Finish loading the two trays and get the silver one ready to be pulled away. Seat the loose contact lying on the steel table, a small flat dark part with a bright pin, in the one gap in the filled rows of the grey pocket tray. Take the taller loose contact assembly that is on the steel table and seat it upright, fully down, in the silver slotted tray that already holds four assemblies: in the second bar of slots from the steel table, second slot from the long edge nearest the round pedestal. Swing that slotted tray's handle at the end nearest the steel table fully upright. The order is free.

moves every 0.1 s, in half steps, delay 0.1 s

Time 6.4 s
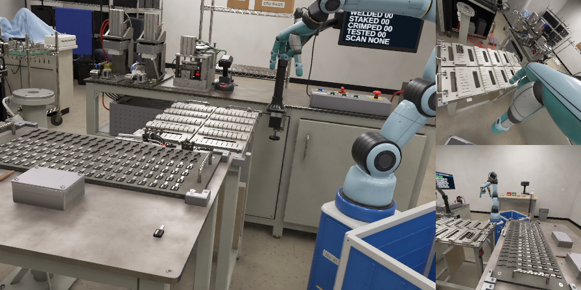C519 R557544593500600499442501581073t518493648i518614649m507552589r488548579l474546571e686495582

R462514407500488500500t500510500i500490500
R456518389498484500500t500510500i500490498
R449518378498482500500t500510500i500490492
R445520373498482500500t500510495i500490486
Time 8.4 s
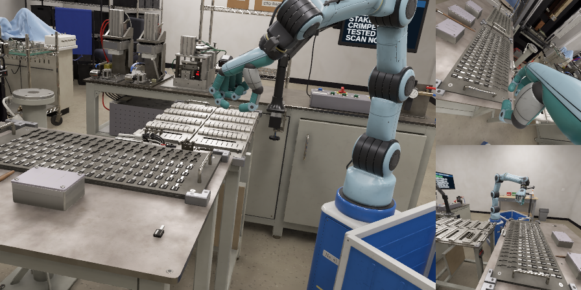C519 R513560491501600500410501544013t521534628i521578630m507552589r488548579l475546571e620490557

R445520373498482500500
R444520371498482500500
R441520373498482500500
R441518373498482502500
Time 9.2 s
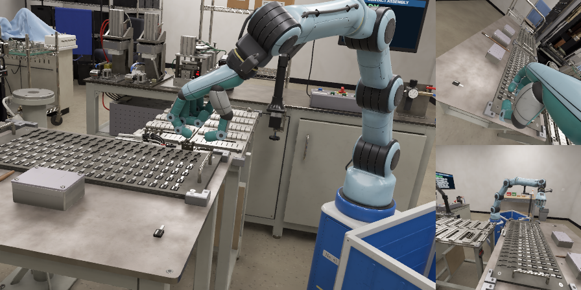C519 R493566447501600500403501524013t521534628i521578630m507552589r488548579l475546571e597506527

R447524376498486502500
R446528382
R453540396
R461558413
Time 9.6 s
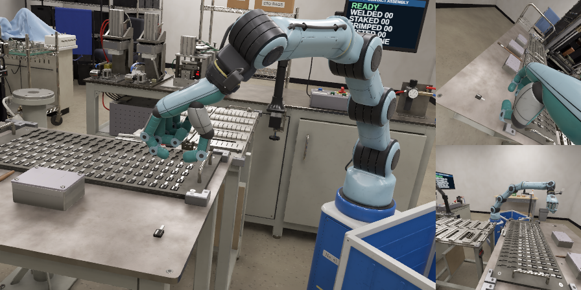C519 R484570426501600500401501517013t521534628i521578630m507552589r488548579l475546571e585522510

R473570437
R482574464
R490566483
R494554495
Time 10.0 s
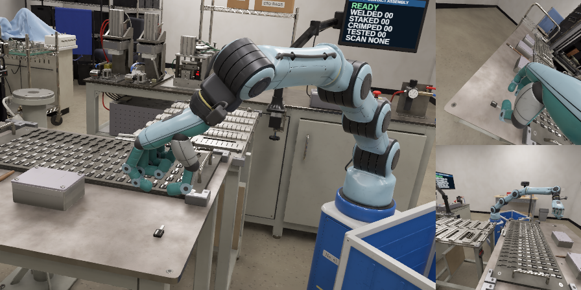C519 R480581415501600500401501517013t521534628i521578630m507552589r488548579l475546571e578537498

R498540498
hold
R500506500
hold
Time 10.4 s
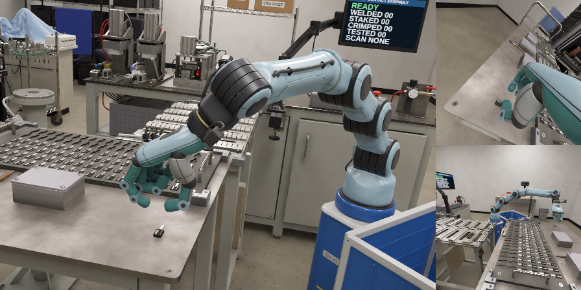C519 R480588415501600500401501517013t521534628i521578630m507552589r488548579l475546571e578538498

hold
R502514502
R504530502
R506544503
R506548501
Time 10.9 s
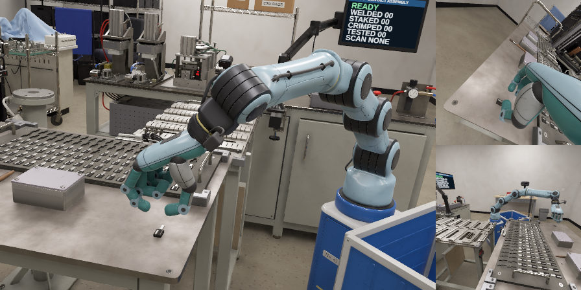C519 R480591415501600500401501517013t521534628i521578630m507552589r488548579l475546571e579537499

R506546501
R504544500
R502532500
R500524500
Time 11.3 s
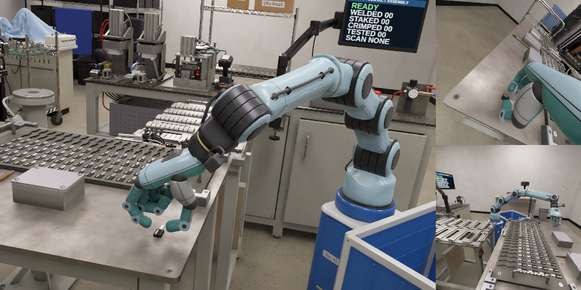C519 R481599415501600500401501517013t521534628i521578630m507552589r488548579l475546571e579537499

R500514500
hold
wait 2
Rt499503500i500496500
Rt500505500i501495500
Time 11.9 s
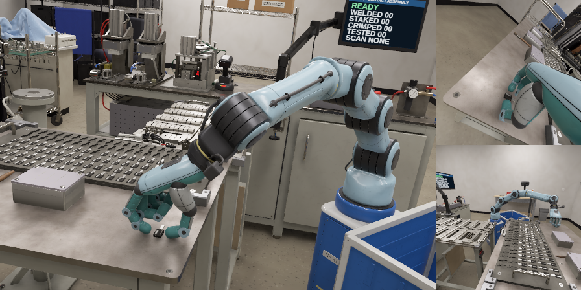C519 R481601415500600500401501517013t521534628i521578630m507552589r488548579l475546571e579537499

Rt500504500i501495500
Ri500495500
Rt500501500i500495500
Rt500501500i501495500
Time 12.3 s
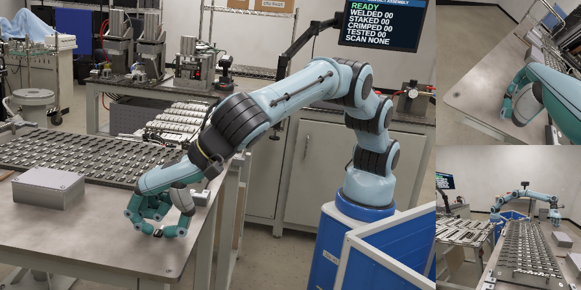C519 R481601415501600500401501517006t521538628i521572630m507552589r488548579l475546571e579537499

Rt500503500i501495500
Rt500501500i500499500
R500502500t500501499i500498498m500500499r500500499l500500499
R500504500t500503498i500497497m500500496r500500496l500500497
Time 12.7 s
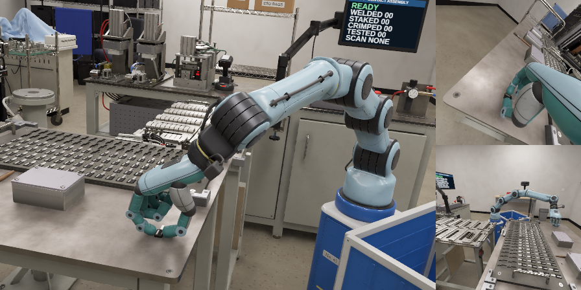C519 R481601415500600500401501517003t521539628i522568631m507552589r488548579l475546571e579537499

Rl501500497
R500504500t501504499i501496499m500500496r500500496l501501497
Rm500500496r500500497l501501497
Rm500500496r500500497l500500497
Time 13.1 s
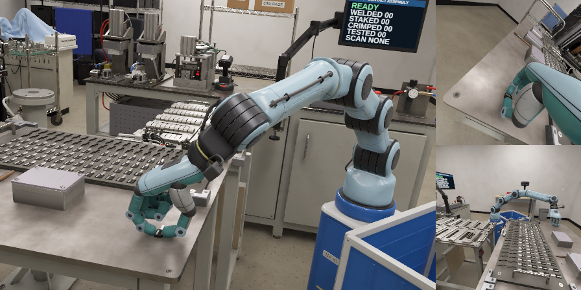C519 R481601415500600500401501517003t521539627i522568629m507552584r488548575l475547568e579538499

Rt500504499m500500496r500500497l500500497
hold
Rm500500497r500501498l500501498
hold
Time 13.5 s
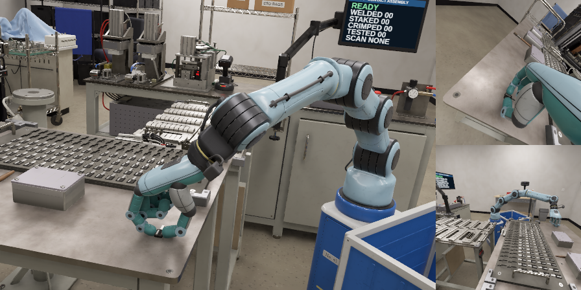C519 R481601415500600499401500517003t521540628i522568630m507552579r489547571l475547564e579538499

hold
R502496500m500501499r499502498l500501499
R502488500
R500480500
R500472500
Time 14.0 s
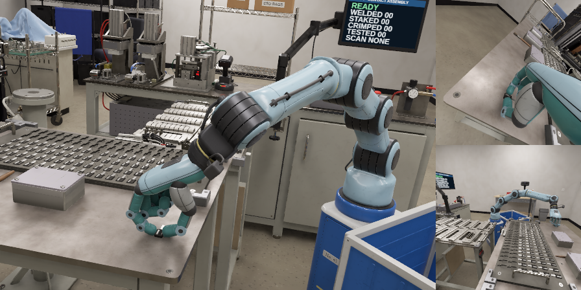C519 R481600415501600500401501517003t521540628i522568630m507553577r488550568l474549562e579537499

R500464500
R500452502
R495434508
R488422519
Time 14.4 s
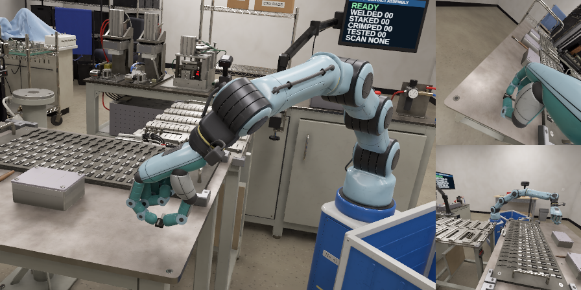C519 R481594415501600500401501517003t520540628i522567630m507553577r488550568l474549562e579537499

R471422541
R456436568
R442458590
R434478604
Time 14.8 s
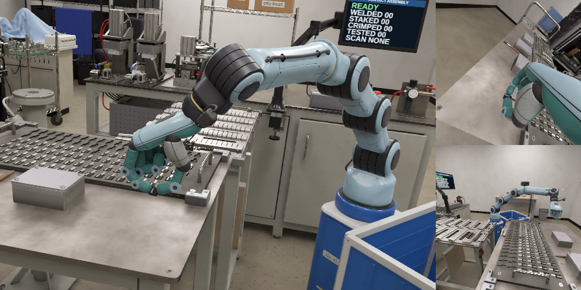C519 R476582423500600499401501517003t520540628i522567630m507553577r488550568l474549562e578534503

R432496609
R434498611
R434500611
R436498612
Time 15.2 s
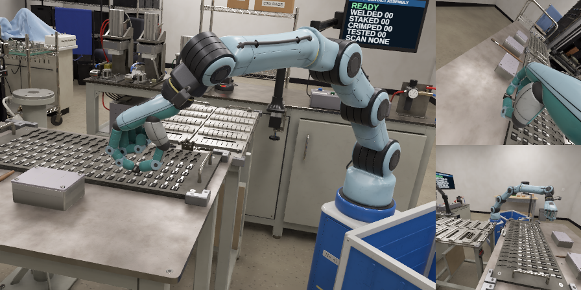C519 R464581442501600500401501517003t520540628i522567630m507553577r488550568l474549562e575527513

R434496611
R436496612
R436500610
R436498608
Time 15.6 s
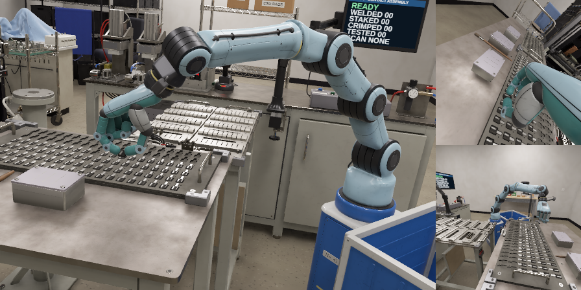C519 R453580461501600499401501517003t520540628i522567630m507553577r488550568l474549562e571523524

R434498608
R434498610
R432496609
R430500609500502500500t502504498
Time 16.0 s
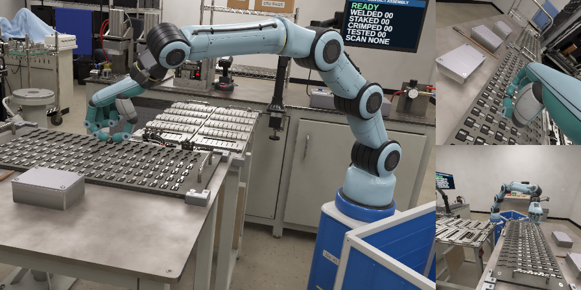C519 R441580480501600499401501517003t520540628i522567630m507553577r488550568l474549562e567522532

R432512603
R438526594
R452544575
R464554554
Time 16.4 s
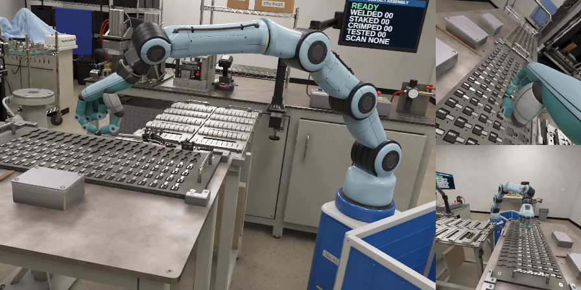C519 R430583497501600499402502517003t522540628i522567630m507553577r488550568l474549562e561524540

R478558532
R490556515
R497546508
R500532502
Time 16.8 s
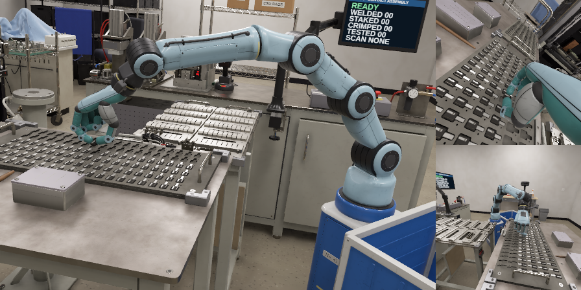C519 R426593502501600499402501517003t522540628i522567630m507553577r488550568l474549562e557526543

R500518500
hold
hold
hold
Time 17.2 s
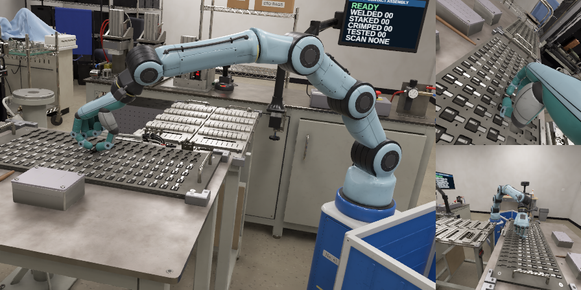C519 R426596503501600499402501517003t522540628i522567630m507553577r488550568l474549562e557527543

hold
R502500502500496500500
R502504502500492500500
R500506504500490500500
R500510502
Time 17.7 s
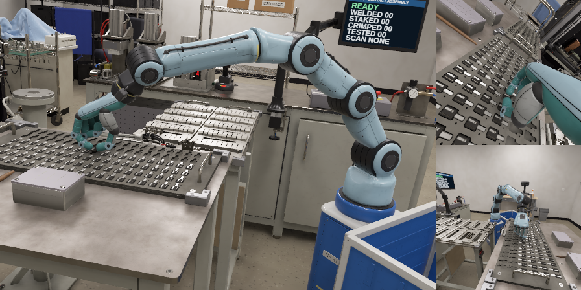C519 R426596503501600500401501515003t522540628i522567630m507553577r488550568l474549562e557526543

R500508500
R502506498
R502504498
R500504496
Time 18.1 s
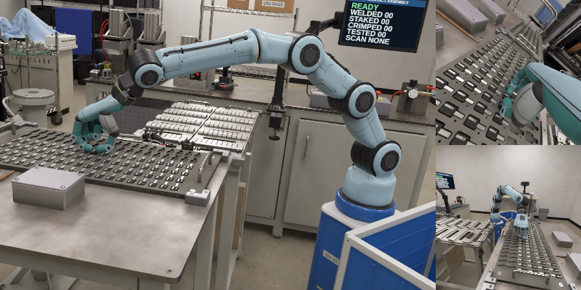C519 R426598503501600499401501513003t522540628i522567630m507553577r488550568l474549562e557526543

R500504496
R500504496
R500504498
hold
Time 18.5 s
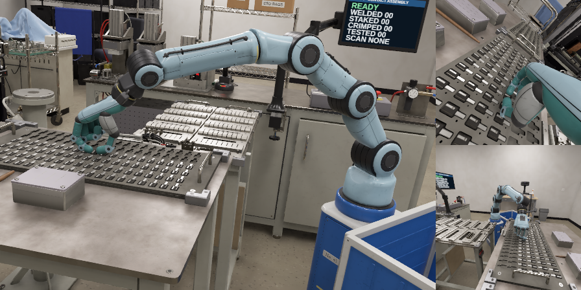C519 R426598502501600499401501513003t522540628i522567630m507553577r488550568l474549562e557527543

R500500500
hold
hold
hold
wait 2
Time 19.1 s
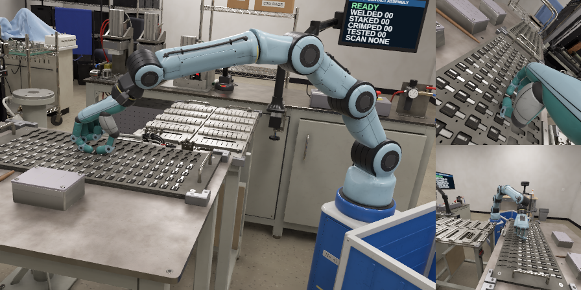C519 R426598502501600499401501513003t522539628i522567630m507553577r488550568l474549562e557527543

Rt500502499i500498499
Rt500501500i500499500
Rt500499500i500501500
hold
Rt500498500i500502500
Rt500498500i500502500
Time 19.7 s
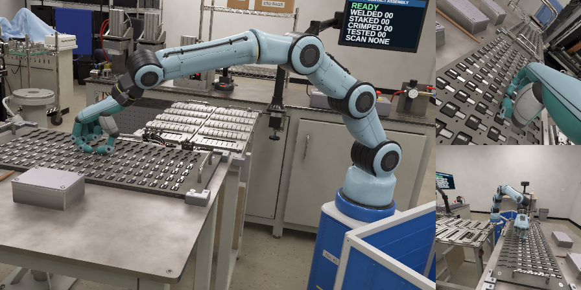C519 R426598502501600499401501513004t522539628i522568630m507553577r488550568l474549562e557527543

Rt500494500i499506500
Rt500492501i499510500m500499505r500499504l501498503
Rt499492501i498511500m500500507r500499505l501498504
Ri498511501m500500507r500499503l501497504
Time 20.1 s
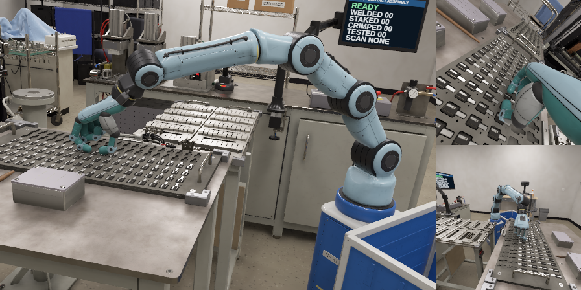C519 R427598502501600499401501512012t521532628i522572628m508552580r488549571l474547564e557527543

R498500500t499498500i498511503m500500506r500500502l501498503
R498500502t499503500i497511504m500500503r500500502l500500502
R498498502t500505500m500500502r500500502l500500502
R496496502i497511505m500500502r500500502
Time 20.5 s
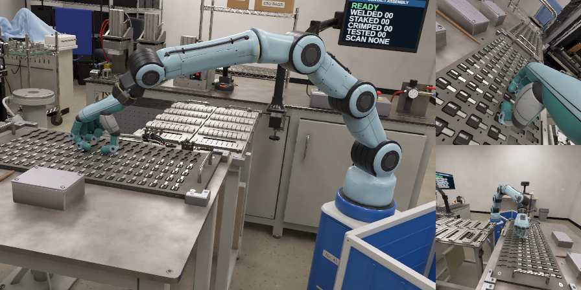C519 R427597502500600499401500512015t520531629i521575626m508552586r488549574l475546568e558526543

R496492502r500500502l501500502
R496484502i497509505r500500502
R498478502r500500502l500501501
R500470502i499502502l500501501
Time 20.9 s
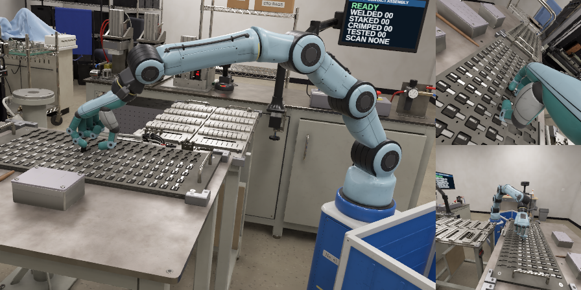C519 R426595502500600499401501512016t521534628i520584631m508552588r488549577l475546570e558526543

R502464500i500496500r500499501
R502466500i501493498
R502474498i501493497
R500484500
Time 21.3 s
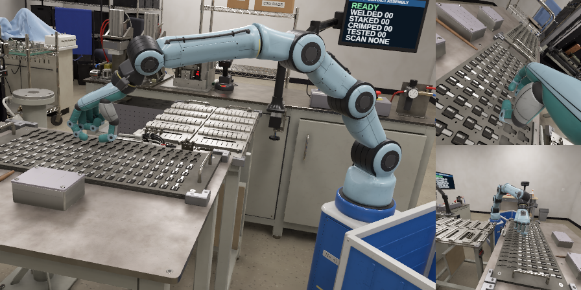C519 R426589502501600499401501513014t521534628i520580631m508552588r488548578l475546571e558525543

R500492500
Ri500499500
R500498500
hold
hold
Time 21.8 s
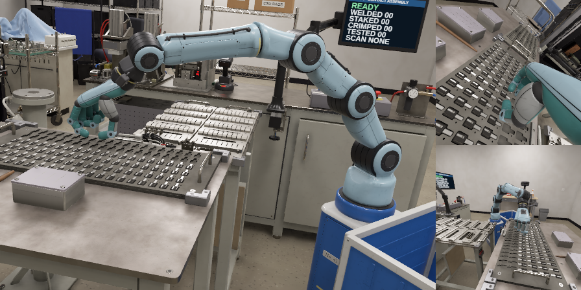C519 R426588502501600499401501513013t521534628i521577630m508552588r488548578l475546571e558525543

hold
Rt500498504i499504506
Rt500487514i497517516
Rt500473519i496534518
Rt501462513i499538509
Rt499469504i501523501
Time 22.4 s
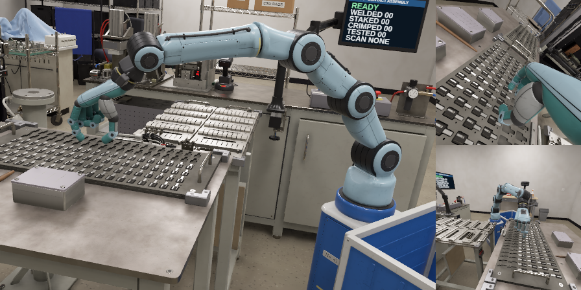C519 R426588502501600499401501513038t521520643i517598647m508552588r488548578l475546571e558525543

Rt497483499i501511498
Rt497492498
Rt498497499
Rt500498500
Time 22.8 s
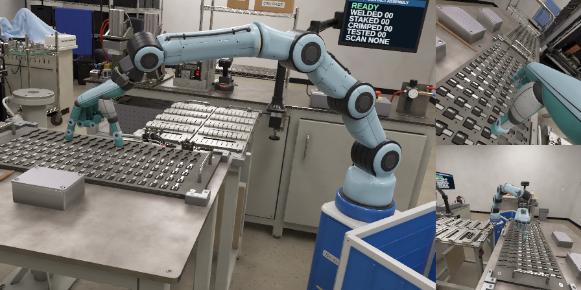C519 R426588502501600499401501513081t518489647i518624648m508552588r488548578l475546571e558525543

R506494503500506500500t500508502i500492502
R515480508500516500500t500512502i500488502
R529466515500526500500t500514501i500487501
R538456518500536500500t500510500i500489500
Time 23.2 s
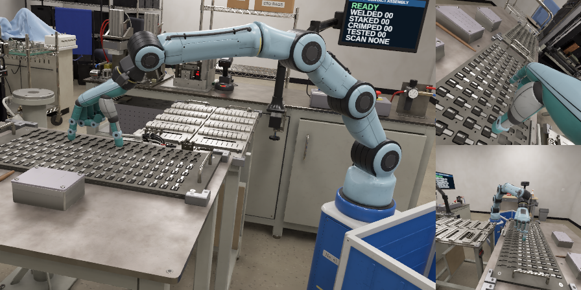C519 R427587503501600499401501516072t518495648i518616649m508552588r488548578l475547571e559525543

R546454521500542500500t500508499i500490499
R550456523502544500500t500508500i500490500
R556462524502544500500t500510500i500490500
R559470527502544498500t500511500i500490500
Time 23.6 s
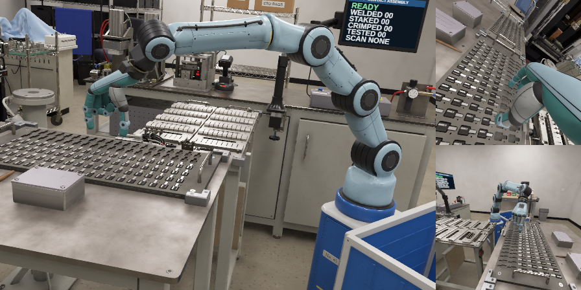C519 R435579506500600498407501538052t518507648i518602649m508552588r488548578l475547571e564520543

R561476527502546498500t500509500i500489500
R563484529502546498500t500509500i500489500
R567490529500546498500t500509500i500489500
R567494529500546498500t500510500i500490500
